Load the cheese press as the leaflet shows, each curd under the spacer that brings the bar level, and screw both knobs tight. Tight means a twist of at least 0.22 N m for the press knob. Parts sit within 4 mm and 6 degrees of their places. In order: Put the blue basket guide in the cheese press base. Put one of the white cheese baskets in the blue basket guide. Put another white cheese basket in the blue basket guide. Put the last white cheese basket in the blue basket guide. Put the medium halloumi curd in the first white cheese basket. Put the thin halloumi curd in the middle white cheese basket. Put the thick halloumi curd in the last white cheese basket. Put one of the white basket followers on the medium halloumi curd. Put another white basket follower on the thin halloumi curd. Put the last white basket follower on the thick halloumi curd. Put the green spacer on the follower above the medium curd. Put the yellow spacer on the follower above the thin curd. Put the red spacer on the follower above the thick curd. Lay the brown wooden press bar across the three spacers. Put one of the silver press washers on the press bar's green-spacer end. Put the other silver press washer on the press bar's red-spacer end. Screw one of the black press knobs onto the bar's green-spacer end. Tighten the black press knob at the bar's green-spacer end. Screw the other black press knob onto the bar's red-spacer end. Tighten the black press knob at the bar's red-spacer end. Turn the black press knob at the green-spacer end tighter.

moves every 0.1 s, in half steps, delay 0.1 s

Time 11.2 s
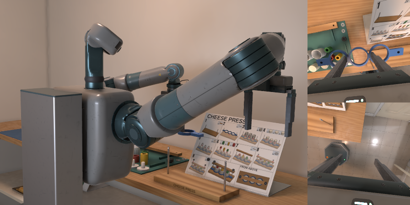C508 R589565578500600500570500429128e556508500 L525596734500600500569500428094e447551759

L554466376500504500500
L554470374
L554478374
L554486374498500500500
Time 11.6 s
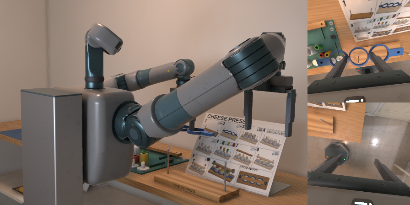C508 R589565578500600500570500429128e556508500 L534591714500600501568501427094e462547752

L554498374498496500500
L551514382
L543536397
L532552423498498498500
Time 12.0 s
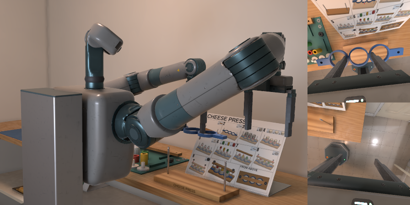C508 R589565578500600500570500429128e556508500 L543590693499600500569501427094e477545741

L515556454
L504548480
L499532496
L498516500
